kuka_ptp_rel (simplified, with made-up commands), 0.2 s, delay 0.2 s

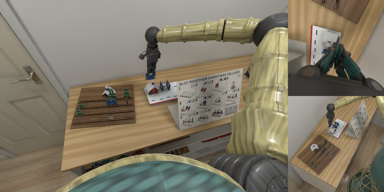R joints 111 56 59 100 99 75 -39, 755 -359 191, 1 0 -100, 98 -19 1, 2. Torso joints 745. Base. Head -24 49. Camera 122 -32 741, 61 -26 -75, -40 -92 0

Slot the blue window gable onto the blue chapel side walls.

PTP_REL {A1 0.29, A2 2.30, A3 -0.85, A4 -0.88, A5 -0.55, A6 0.29, A7 -3.89}
GRIP(0.0)
